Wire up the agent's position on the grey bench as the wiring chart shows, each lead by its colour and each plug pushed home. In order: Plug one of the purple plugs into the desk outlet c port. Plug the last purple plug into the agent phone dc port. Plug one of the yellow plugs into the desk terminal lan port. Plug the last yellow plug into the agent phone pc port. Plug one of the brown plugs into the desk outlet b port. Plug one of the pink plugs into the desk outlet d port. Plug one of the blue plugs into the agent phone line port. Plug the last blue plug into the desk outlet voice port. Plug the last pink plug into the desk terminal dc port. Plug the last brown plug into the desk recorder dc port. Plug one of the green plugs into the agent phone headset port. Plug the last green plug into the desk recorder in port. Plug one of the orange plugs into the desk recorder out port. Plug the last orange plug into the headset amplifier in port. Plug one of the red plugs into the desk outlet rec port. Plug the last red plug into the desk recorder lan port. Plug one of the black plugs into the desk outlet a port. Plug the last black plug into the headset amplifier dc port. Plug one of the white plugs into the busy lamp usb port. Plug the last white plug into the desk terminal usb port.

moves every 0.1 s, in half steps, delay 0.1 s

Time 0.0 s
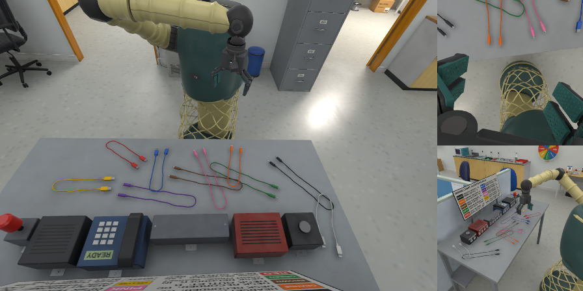C550 R518611418500600500408500539112e402555451

hold
B500500502
B500500508
B500500516
B500500523
R503500499 B500500531
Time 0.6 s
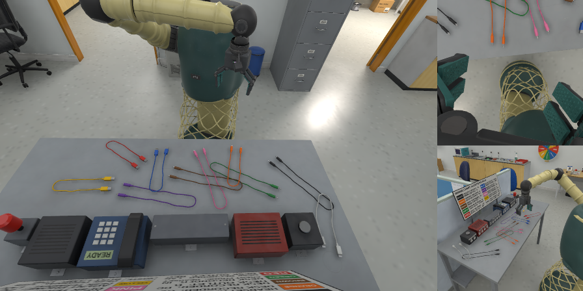C550 R524611419500600500406500534112e406555447

B500500539
R502500501 B500500546
B500500552
R502500501 B500500558
B500500563
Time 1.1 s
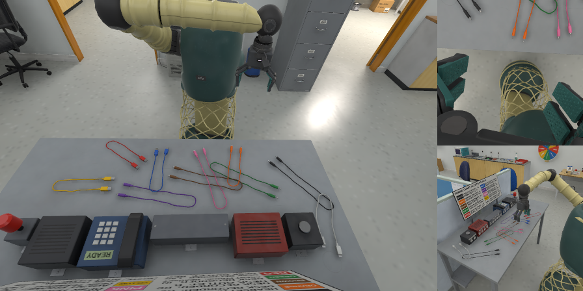C550 R547611426500600500401500517112e427555432

B500500568
R502500501 B500500572
B500500576
B500500579
B500500582
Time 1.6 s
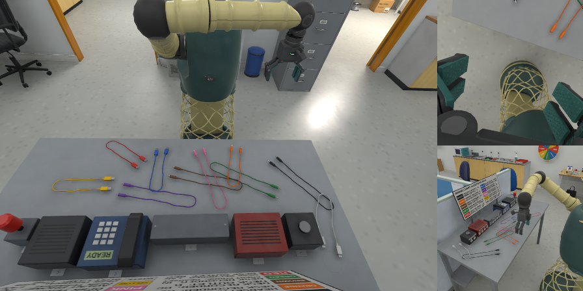C550 R579611445500600500401500489112e462555418

B500500583
B500500584
B500500583
B500500582
B500500580
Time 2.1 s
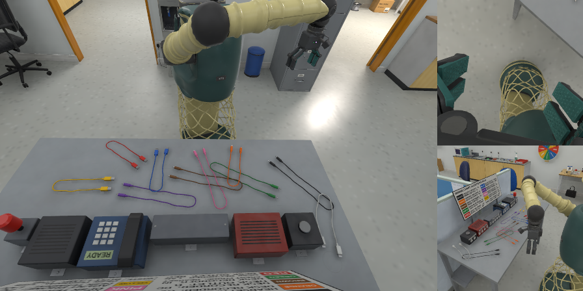C550 R608611477500600500409500459112e505555414

B500500577
B500500574
B500500571
B500500566
B500500560
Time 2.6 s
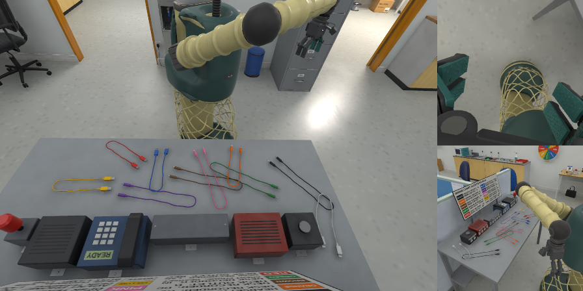C550 R624611510500600500424500435112e542555422

B500500555
B500500549
B500500542
B500500536
B500500527
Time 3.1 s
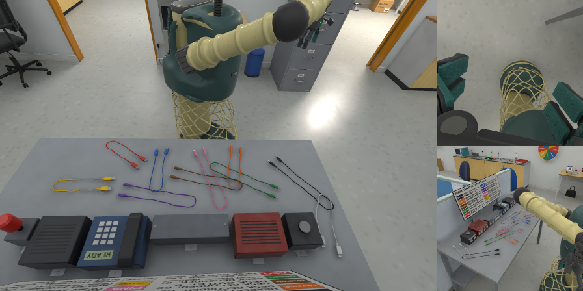C550 R629611534500600500436500423112e564555433

R499498497 B500500520
B500500512
R499500497 B501500505
B507500501
B518500500
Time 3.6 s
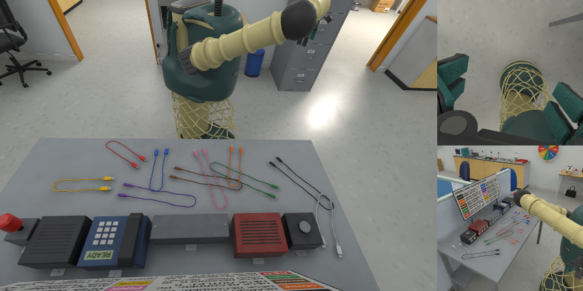C550 R630611538500600500440500420112e570555434

B530500500
B541500500
B550500500
B557500501
B562500501
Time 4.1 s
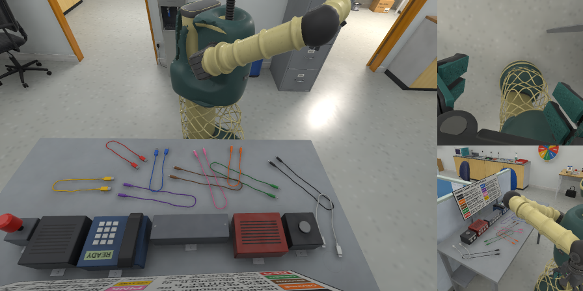C550 R649611524500600500440500420112e589555420

B564500501
B564500501
B560500501
B555500501
B547500501
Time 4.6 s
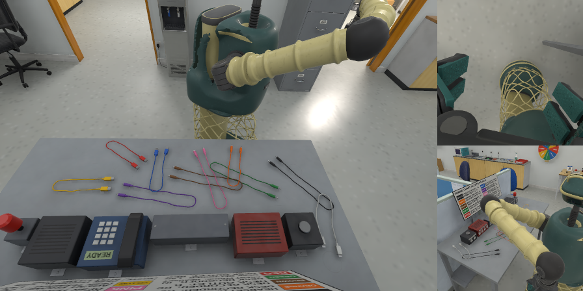C550 R676611505500600500440500420112e615555401

B538500501
B526500501
B513500501
B504500497
B500500489
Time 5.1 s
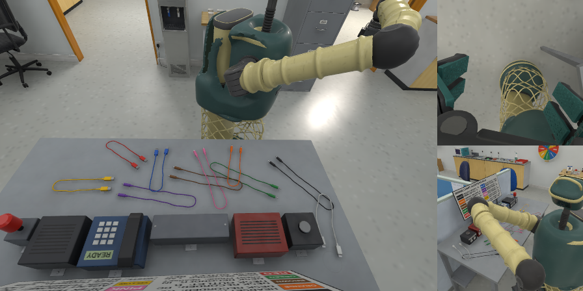C550 R685611498500600500440500420112e625555394

B500500479
B500500469
R499500497 B499500460
B499500451
B499500443
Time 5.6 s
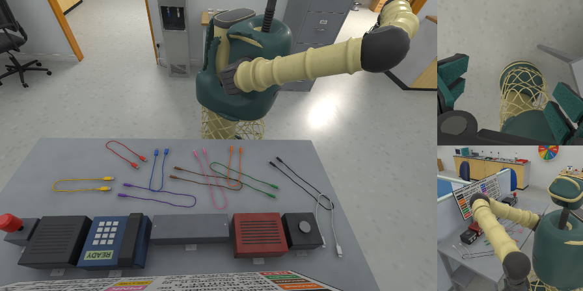C550 R683611481500600500430500428112e609555385

R501500498 B500500435
B500500430
R498498499 B500500426
B500500423
B500500421
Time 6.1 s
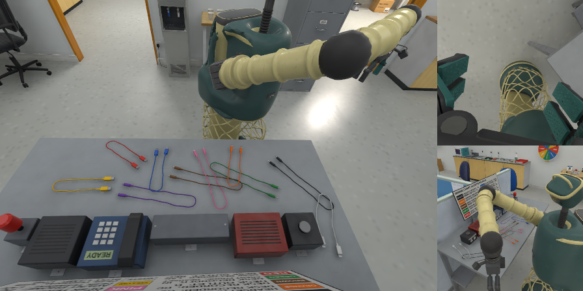C550 R670611446500600500414500450112e574555374

R500500500 B500500421
B500500422
B500500423
B500500428
B500500433
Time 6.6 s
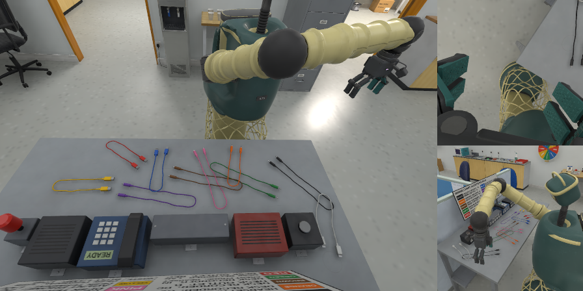C550 R647611414500600500403500477112e534555373

B500500440
R502500501 B500500446
B500500454
R502500501 B500500464
B500500474
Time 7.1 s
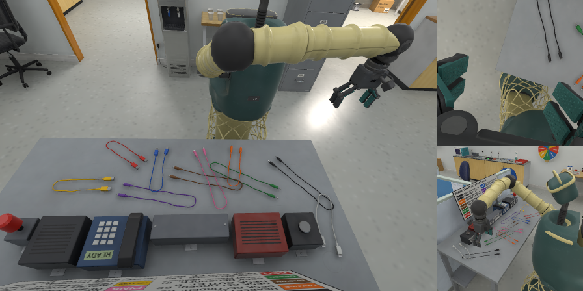C550 R627611398500600500400500496112e508555379

R503500502 B500500484
R503500502
hold
hold
hold
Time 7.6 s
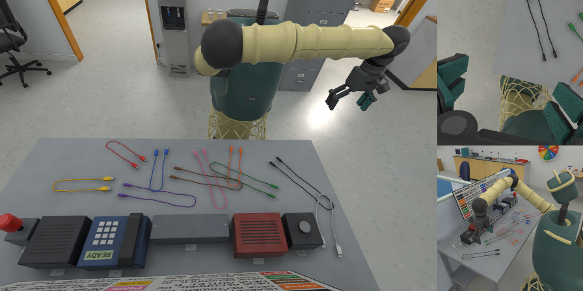C550 R624611396500600500400500498112e505555380

hold
R500496500
R500488500e500488500
R500476500e500476500
R502466501e500466500
R502456501e500460500
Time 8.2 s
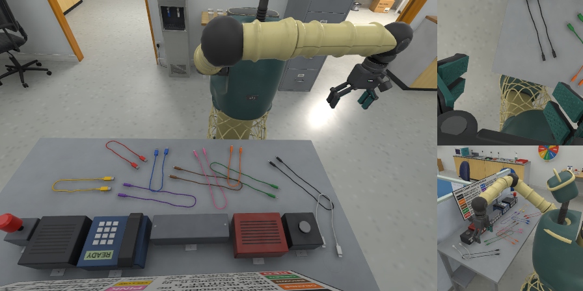C550 R625607396500600500400500498112e505550380

R500450500e499454502
R497452501e499454502
R497456501e500458500
R500458500e500460500
R501460498e500460500
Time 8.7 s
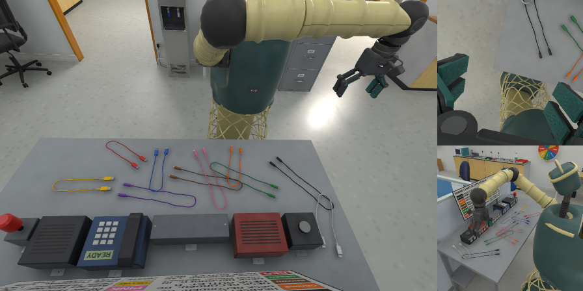C550 R624594396500600500400500498112e505538380

R502460501e500460500
R499460502e500458500
R500460500e500458500
R500460500e500458500
R502456501e500458500
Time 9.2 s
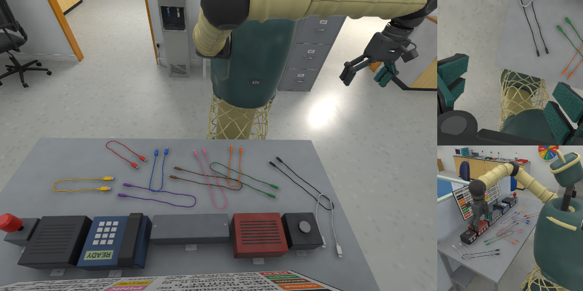C550 R624583396500600500400500498112e505527380

R500458500e500460500
R500462500e500462500
R500464500e500462500
R500462500e500462500
R500460500e500462500
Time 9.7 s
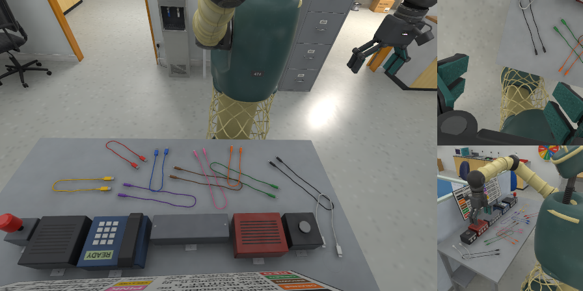C550 R624572396500600500400500498112e505516380

R499466502e501464498
R499476502e500468496
R500488500
hold
hold
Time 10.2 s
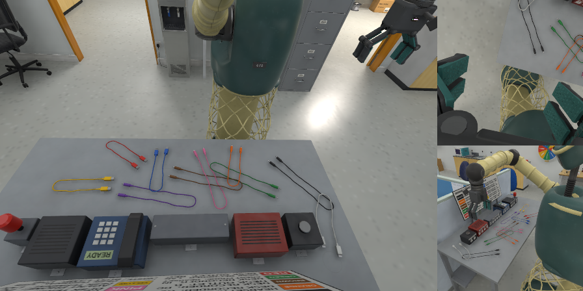C550 R624566396500600500400500498112e505510380

R502498501
hold
hold
R501500498
R500502496499502497500
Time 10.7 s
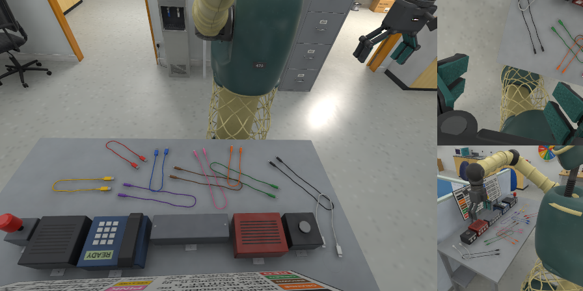C550 R625566396500600500400500498112e505510380

R501504491498504496500
R501506487496508495500
R502508480497510494500
R503510474494512490500
R505514468494514487500
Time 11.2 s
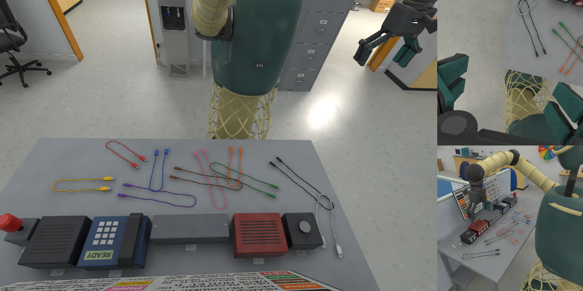C550 R625568392505600497400505505112e502511379

R505516464493518484500
R505516456492520482500
R502516453493520480500e464502498
R502518448493522477500
R502518445492524474500
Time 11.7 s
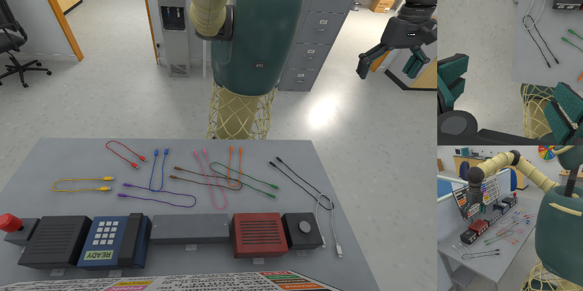C550 R626572381519597489405521521112e494512378

R501518443493524473500
R498516441492524470500e452508500
R496516440493522468500
R492514442494522466500e444510500
R488514442497522466500e442510503
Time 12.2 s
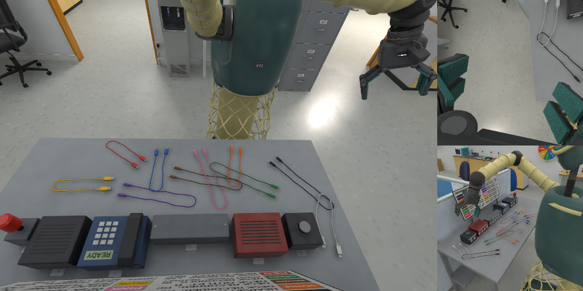C550 R626577365541588476421547539112e481516377

R487512446498518464500e441514502
R483512450500516461500e436518502
R478512455503514460500e432518505
R472512461505512459500e431522506
R466512466507510460500e429524510
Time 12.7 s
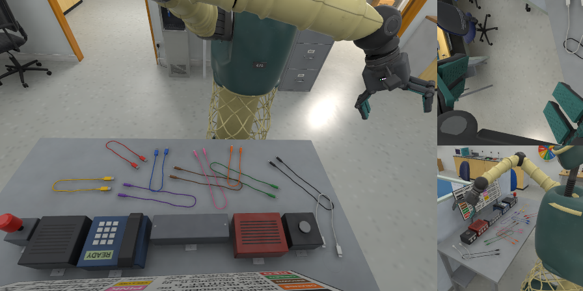C550 R622581351564570468449570550112e464520378

R459510471509506461500e426522512
R451512473511502462500e424524516
R441514475512500463500e421524521
R429520475513498466500e420524525
R417522472514498469500e419518531
